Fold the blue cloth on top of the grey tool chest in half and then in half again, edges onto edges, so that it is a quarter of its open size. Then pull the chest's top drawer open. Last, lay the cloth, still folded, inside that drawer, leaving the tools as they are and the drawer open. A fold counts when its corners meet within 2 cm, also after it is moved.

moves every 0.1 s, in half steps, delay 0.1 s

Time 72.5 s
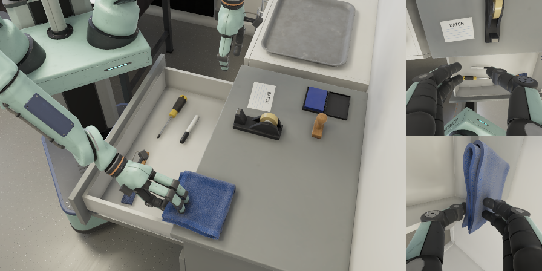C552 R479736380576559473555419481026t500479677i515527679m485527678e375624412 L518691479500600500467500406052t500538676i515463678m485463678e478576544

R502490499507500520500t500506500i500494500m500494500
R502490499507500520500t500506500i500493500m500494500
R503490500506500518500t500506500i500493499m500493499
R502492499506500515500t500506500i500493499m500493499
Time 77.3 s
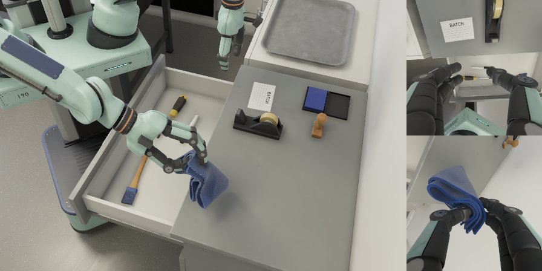C552 R494692385580557484559426532001t500492676i515515679m485515678e364607418 L518691479500600500467500406052t500538676i515463678m485463678e478576544

hold
hold
hold
hold
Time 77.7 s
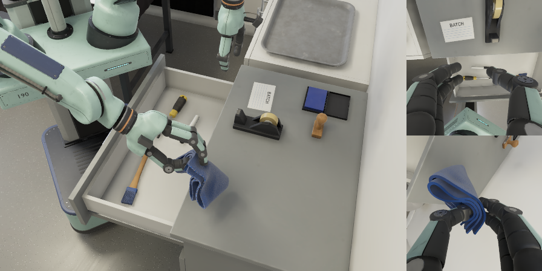C552 R494692385580557484559426532001t500492676i515515679m485515678e364607418 L518691479500600500467500406052t500538676i515463678m485463678e478576544

hold
hold
hold
hold
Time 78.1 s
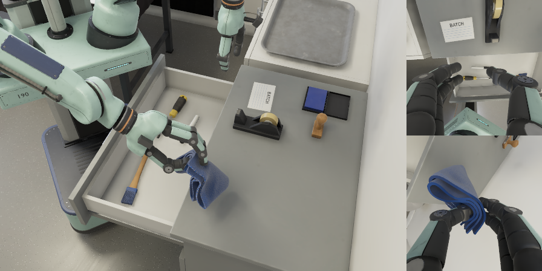C552 R494692385580557484559426532001t500492676i515515679m485515678e364607418 L518691479500600500467500406052t500538676i515463678m485463678e478576544

hold
hold
hold
hold
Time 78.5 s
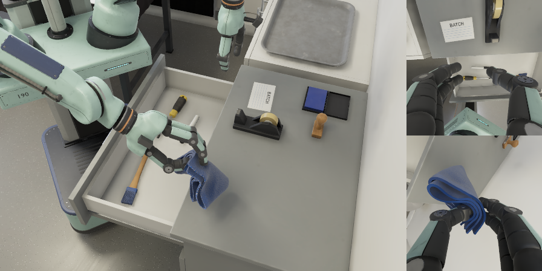C552 R494692385580557484559426532001t500492676i515515679m485515678e364607418 L518691479500600500467500406052t500538676i515463678m485463678e478576544

hold
hold
hold
hold
